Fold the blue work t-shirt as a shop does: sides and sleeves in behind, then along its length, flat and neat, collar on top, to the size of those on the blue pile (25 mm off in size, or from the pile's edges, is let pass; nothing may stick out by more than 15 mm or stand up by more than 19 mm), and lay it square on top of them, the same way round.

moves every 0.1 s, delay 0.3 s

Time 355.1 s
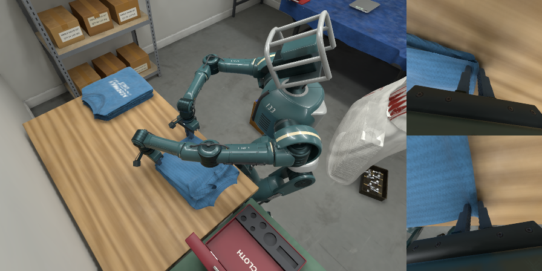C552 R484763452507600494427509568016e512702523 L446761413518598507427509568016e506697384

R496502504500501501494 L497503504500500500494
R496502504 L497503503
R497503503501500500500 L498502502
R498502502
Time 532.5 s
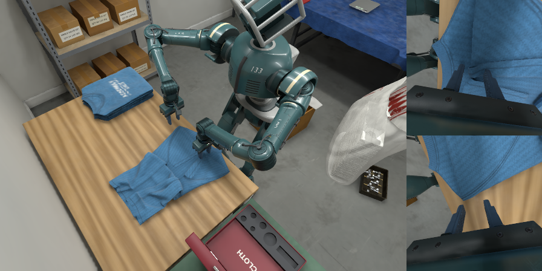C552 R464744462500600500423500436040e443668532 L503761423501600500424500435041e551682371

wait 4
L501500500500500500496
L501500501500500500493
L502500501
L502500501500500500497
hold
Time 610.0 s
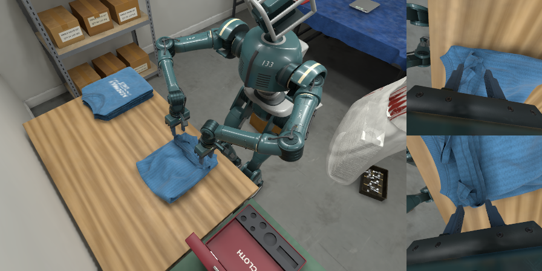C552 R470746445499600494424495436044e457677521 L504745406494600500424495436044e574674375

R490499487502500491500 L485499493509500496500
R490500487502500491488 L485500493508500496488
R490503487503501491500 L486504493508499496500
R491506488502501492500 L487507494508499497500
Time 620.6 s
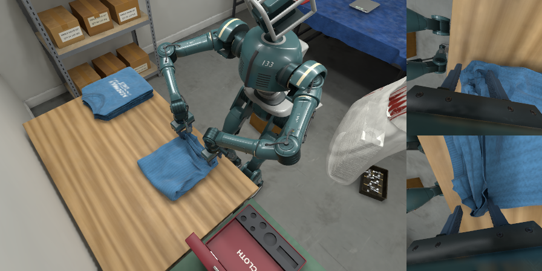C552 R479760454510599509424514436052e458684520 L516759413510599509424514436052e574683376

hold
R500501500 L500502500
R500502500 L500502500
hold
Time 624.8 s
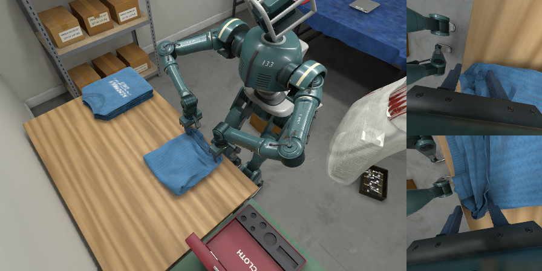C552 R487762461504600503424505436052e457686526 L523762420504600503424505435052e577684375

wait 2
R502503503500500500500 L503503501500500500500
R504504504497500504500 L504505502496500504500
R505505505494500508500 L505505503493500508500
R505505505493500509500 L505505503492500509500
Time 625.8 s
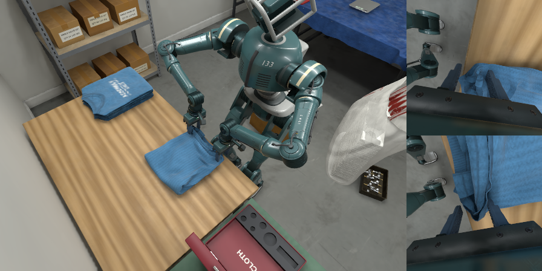C552 R489764463491599493424489436051e457686529 L525763421491599493424488436052e579684374

R501503501492500510500 L501503501491500510500
R501503501491501510500 L502503501491500510500
R501503501491501510500 L502503502492500510500
R501503501491500510500 L501503501491500511500
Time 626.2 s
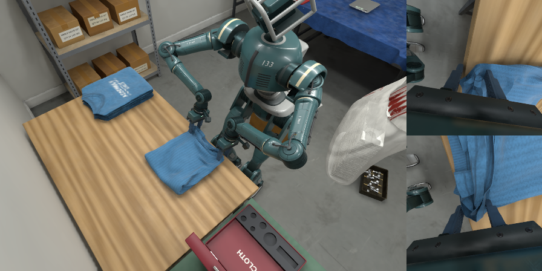C552 R489764463476595480428468438046e458689531 L525764421476595479427468439046e579687375

R501502501492500509496 L501502501492500509496
R501500501495500505500 L501500501496500505500
R502500501499500501496 L502500502499500502496
R501500502
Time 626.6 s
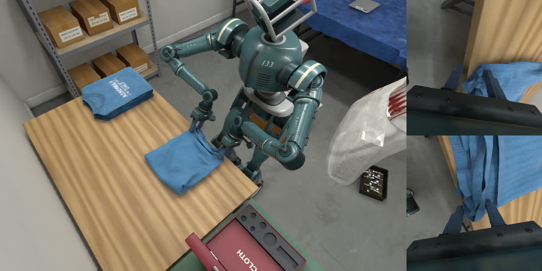C552 R489766463461587468434450444045e459694531 L525765421462586467434450445045e578691376

R502501502500500500496 L501501501500500500496
L501501501
R502502501500500500496 L502501502500500499496
R502501501 L502501502
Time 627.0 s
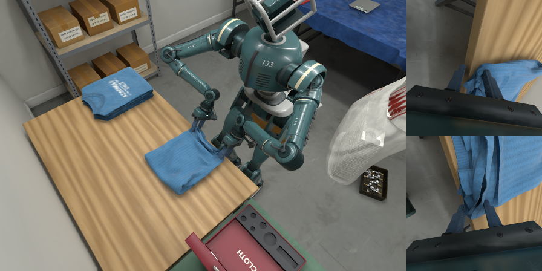C552 R490765464459585466435447445035e460696532 L526765422459584466435446446035e578693377

R502502502501500499497 L502502501
L501502501
hold
hold
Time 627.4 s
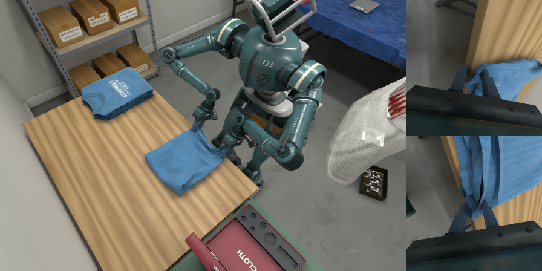C552 R490765464459584465436446446028e460696532 L527765422459584465435446446031e578693377

hold
R500498501 L500498501501500499500
R500493501501500499514 L500493501502500499511
R499491499 L499491499
R497493497500500499522 L497493497501500500519
R495496496501500499500 L496496496501500499500
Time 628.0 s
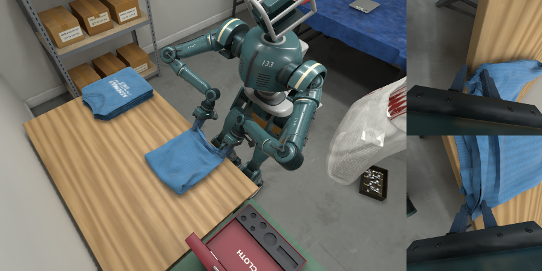C552 R491765465459585466435447445028e460696532 L527764422459585466435447446030e578693377

R494499495501500499514 L496499496501500498511
R495502495 L496502497
R496505496 L497505497
R498509498 L498509499
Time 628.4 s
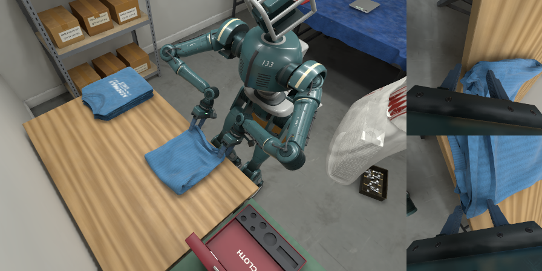C552 R489762463460586467435448445057e459694532 L526762421460586467434449445057e579691376

R499512499 L500512499
R500508500 L500509500
L500503500
hold
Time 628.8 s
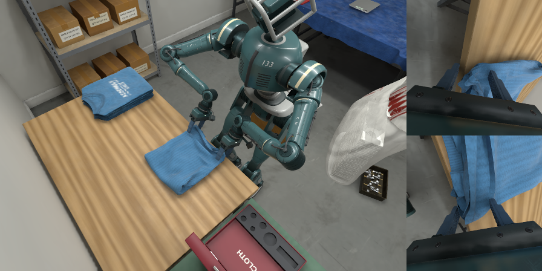C552 R488765462461586467434449445062e459694532 L524765421461586467434449444062e579691376

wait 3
R499502500 L500501500
L500503500
R500503500
R500503500 L500503500
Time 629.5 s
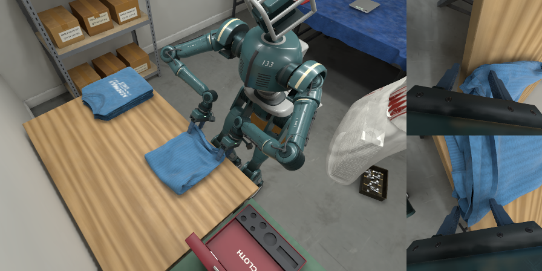C552 R488766462461586467434448445062e459695532 L524766421461586467434449445062e579693377

R500503500 L500504500
R500503500
R500503500
R500504500501500499500 L500504500
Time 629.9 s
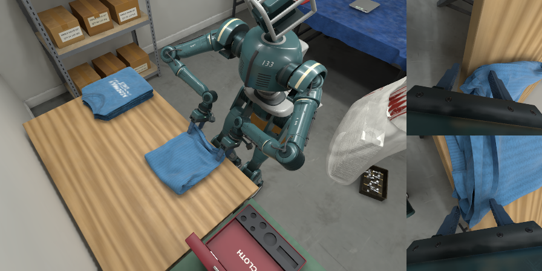C552 R488767462460586467435448445063e460696532 L524767420461586467434449445062e579693377

hold
hold
R500504500
L501505501
hold
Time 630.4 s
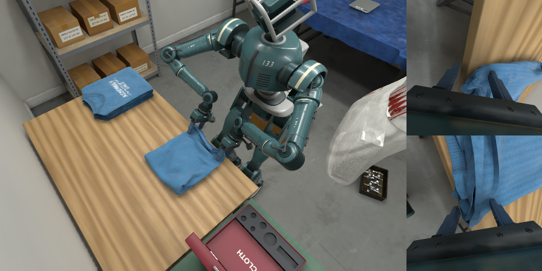C552 R488767462460585466435448445063e460696532 L524767420460585467435448445062e579693377

L500504500
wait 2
R500500500502499499497 L501499500501500498497
R500495500 L501495500
R500492500 L501492499
R501490501501500499486 L501489499501500499487
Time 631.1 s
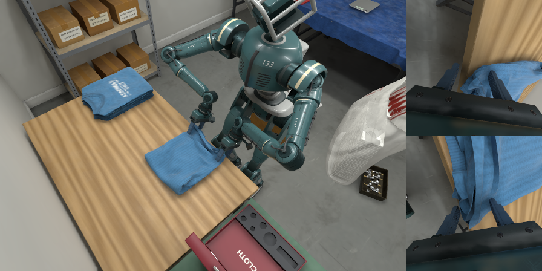C552 R488767462460585466435448445063e460696532 L524767420460585466435448445062e579693377

R502491502 L502490501
R502491502500500500490 L504494503501500500483
R503494502499500500490 L505497504
R504497502 L504499504
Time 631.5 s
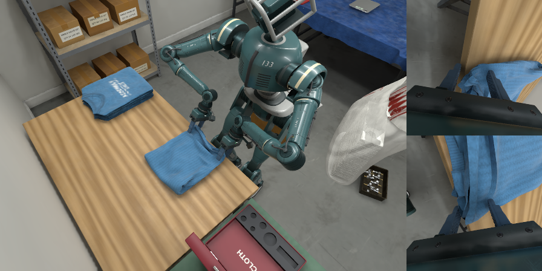C552 R488765463462587468434450444052e459694532 L525764420462586467434449445051e579691376

R503504502499500501497 L503505503
R502510502 L502510502
R501508501 L501508501
hold
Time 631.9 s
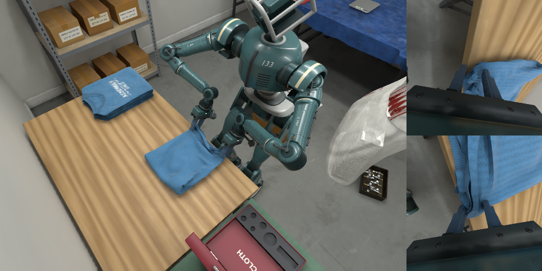C552 R490762464462587468434450444037e459694533 L527762422461587468434450444034e580691376

hold
hold
hold
hold
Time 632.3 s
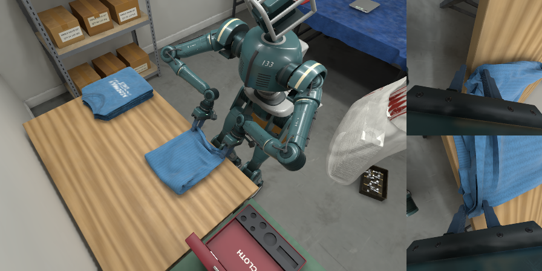C552 R490765464461586467435449444034e460696532 L527764422462587468434450444034e580693376

R500501500 L500501500
L500502500
R500501500 L500502500
R500501500 L500502500
hold
R500502500
hold
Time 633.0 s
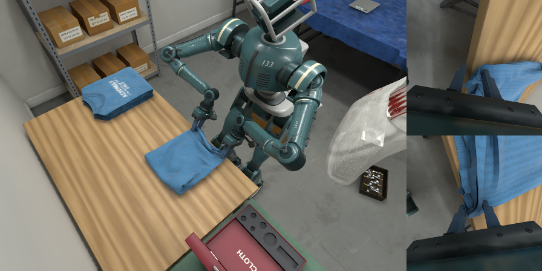C552 R490765464461586467435449444034e460696532 L527765422461587468434450444034e580693376

R500501500 L500502500
hold
hold
hold
L500501500
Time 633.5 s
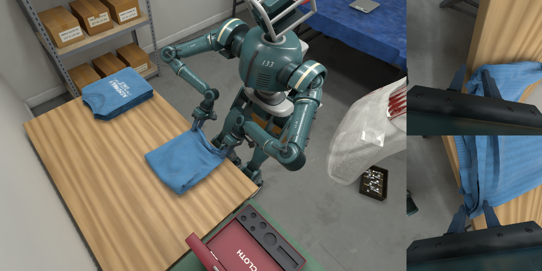C552 R490765464461586467435449444034e460696532 L527765422461586468434450444034e580693377

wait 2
R500501500501500499496 L500501500500499500496
R500501500501501499500 L500501501
R501501501500501499496 L501501501500500499496
L502501501
R501500501500500500496 L502501502500500499497
R502501502501500500500
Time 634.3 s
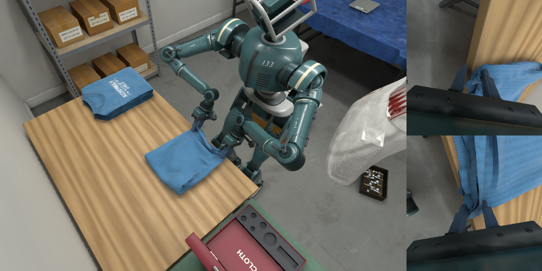C552 R490765464462587468434450444028e460696532 L527765422461586467435449444027e579694377

R501501501501500500496 L502501501500500499496
R501501501 L502501501
R501501501500500499495 L502501502501501499496
R502501502 L502501502
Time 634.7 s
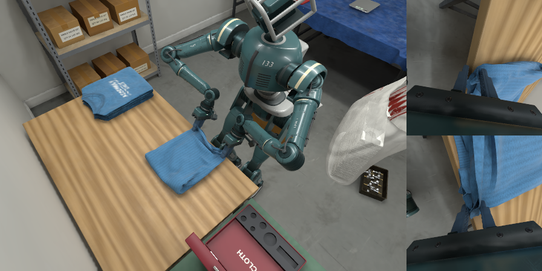C552 R491765465461586468434449444022e460696532 L527765422461586466435449444021e579694377

R501501501500500500494 L502502502500500499496
R501501501501500500500 L502501501
R501501501501500499493 L503502501501500499493
R501501501501500499493 L502501501501500499493
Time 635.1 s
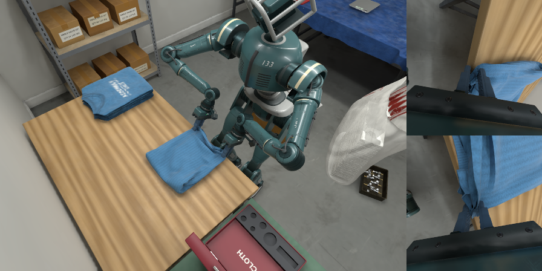C552 R491765465461586467434449445016e460696533 L528764423461586467434449444015e579693377

R499501500500500500495
R500502501 L501502501
R501502502 L502502501
hold
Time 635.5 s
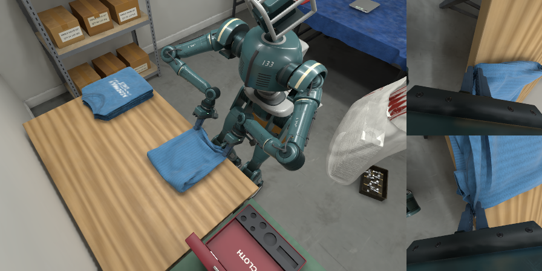C552 R492764465461586467434449445006e460696533 L528764423461586467435449444007e579693377

R501502501
hold
hold
R501501501 L502501501
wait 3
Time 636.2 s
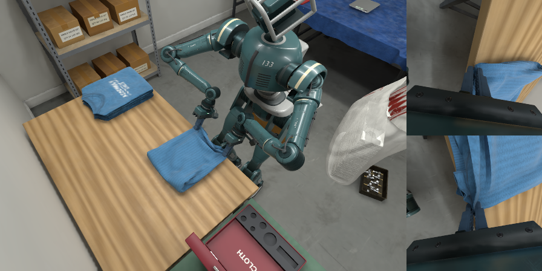C552 R492764465461586467434449445006e460696533 L528763423461586467435449444007e579694377

hold
R501493501502500499500 L501492499
R500484501 L500483499501501499500
R497479498502500499490 L497479497502501499500
R494480495502500498500 L494480494502500498495
R493481494 L492480493501500498500
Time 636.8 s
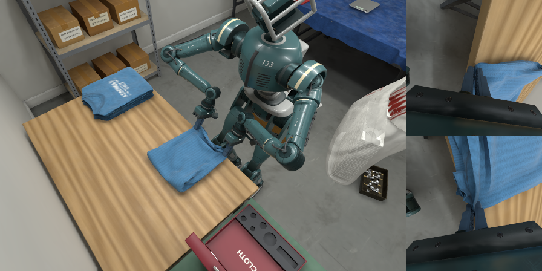C552 R492763466462587468434450444005e459695533 L529762424462586467434450444005e579693377

R493481494501500499500 L492481493501500498500
R493481494501500498500 L492481493502500498500
R492481493501500498500 L492480493502500498500
R491481492502500499500 L491480492
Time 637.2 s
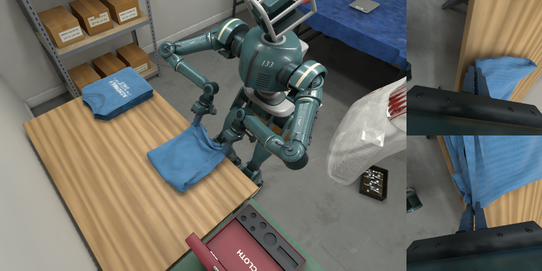C552 R490754464464588470433453443005e458690533 L527753422463588469433452443003e580687374

R490481491502500499500 L489480491501500498500
R489480490501500498500 L488480490502500498500e502482497
R488480490501500498500 L488480490502500498500
R489480490502500498500 L489479490
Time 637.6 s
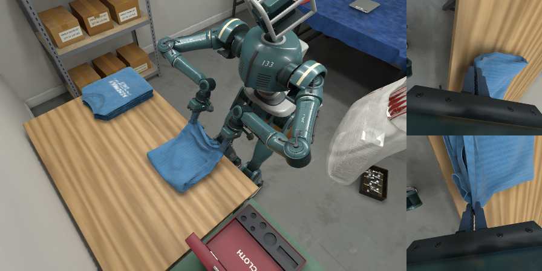C552 R486746461466590472431456442005e457684533 L523745419466589471432455442003e581680373

R490482491e499486496 L490481491501500498500
R493488494501500499500e499489498 L494488494
hold
hold
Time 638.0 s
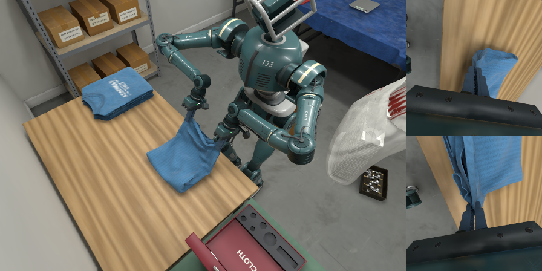C552 R481737457469591474430459441005e456679532 L518736414468591473430459441003e582673372

L500500500
hold
hold
R503506503499500501500 L503507503500500501500
R506512505498500502500 L506513506499500502500
